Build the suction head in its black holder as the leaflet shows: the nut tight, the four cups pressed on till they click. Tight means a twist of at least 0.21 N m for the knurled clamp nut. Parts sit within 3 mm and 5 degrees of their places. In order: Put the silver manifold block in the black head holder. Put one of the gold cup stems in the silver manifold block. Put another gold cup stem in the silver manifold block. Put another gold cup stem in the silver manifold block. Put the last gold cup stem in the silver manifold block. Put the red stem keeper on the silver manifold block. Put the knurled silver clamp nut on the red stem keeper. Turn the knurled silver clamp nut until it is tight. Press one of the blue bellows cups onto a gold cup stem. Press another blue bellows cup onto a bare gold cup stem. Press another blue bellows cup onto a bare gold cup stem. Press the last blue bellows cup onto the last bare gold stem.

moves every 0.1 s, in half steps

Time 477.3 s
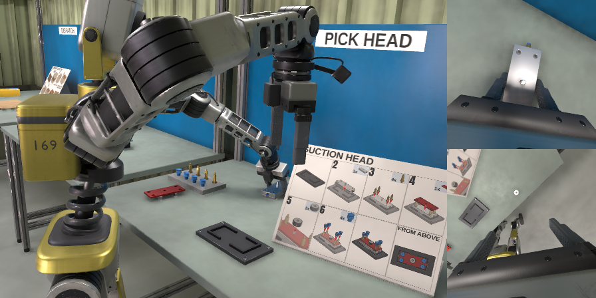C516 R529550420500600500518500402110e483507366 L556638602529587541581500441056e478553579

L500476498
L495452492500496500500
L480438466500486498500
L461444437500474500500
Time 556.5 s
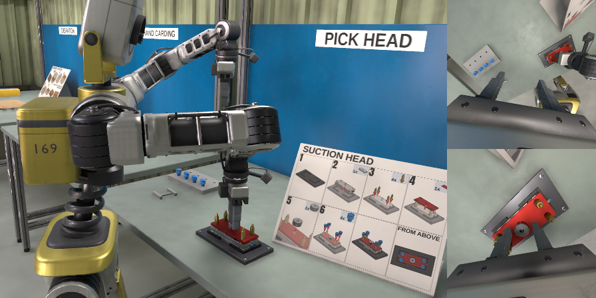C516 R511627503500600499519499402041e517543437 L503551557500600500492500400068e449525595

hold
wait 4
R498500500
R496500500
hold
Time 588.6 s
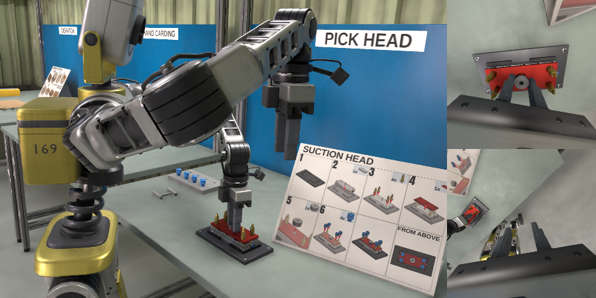C516 R529550420500600500519500402041e489519365 L511629503500600500528500404028e489547566

L502500502500612500500
L502500502500614500500
L502500500500614500500
L502500500500612500500
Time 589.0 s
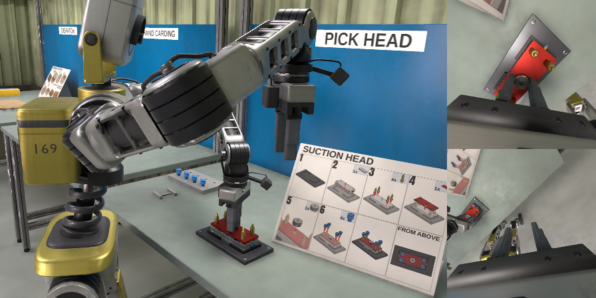C516 R529551420500600500519500402041e489519365 L511629503500600500447500415028e489546565

L502500500500612500500
L502500500500588500500e502492494
L502500500500544500500
hold
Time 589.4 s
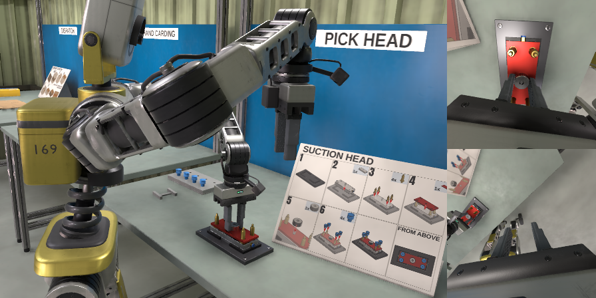C516 R529551420500600500519500402041e489519365 L511629503500600500413500451028e489545565

hold
L502500500500500500515
L502500500500500500510
hold
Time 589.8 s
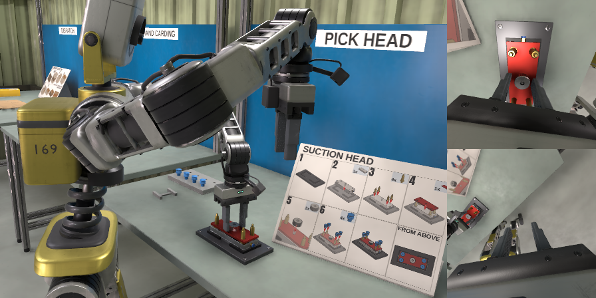C516 R529551420500600500519500402041e489519365 L512629503500600500413500451038e489544565

L498500500500498500500
L498500500500492500500
L500500500500456500500
L500500500500416500500
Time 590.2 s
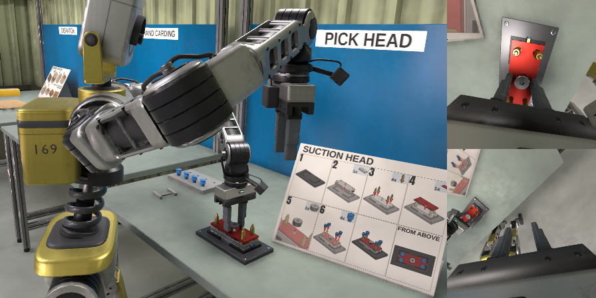C516 R529551420500600500519500402041e489519365 L512629503500600500425500433038e489545565

L500502500500396500500
L500500500500394500500
L500500500500394500500e500502500
L500500500500392500500
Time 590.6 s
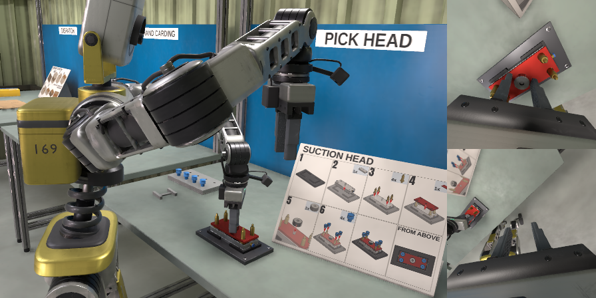C516 R529550420500600500519500402041e489519365 L511629503500600500494500400038e489546565

L500500500500392500500
L500500500498394500500
L500500500500394500500
L500500500500392500500
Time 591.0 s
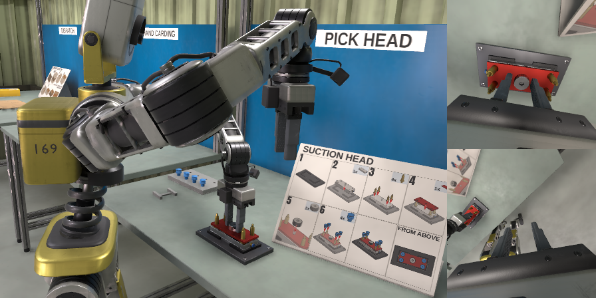C516 R529551420500600500519500402041e489519365 L512629503500600500567500425038e489548566

L500500500500392500500e498504504
L500500500500394500500
L500500500500394500500
L500500500500392500500
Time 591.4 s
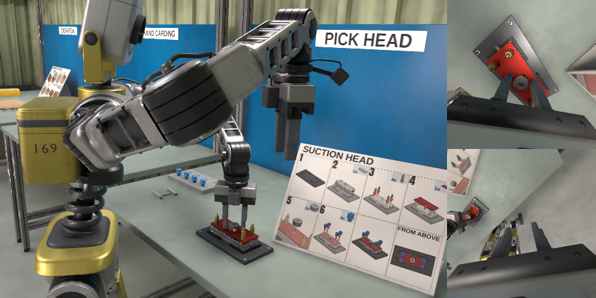C516 R529551420500600500519500402041e489519364 L512629503500600500600500495038e488550566

L500500500500392500500
L500500500500394500500
L500500500500394500500e498504504
L500500500500394498500
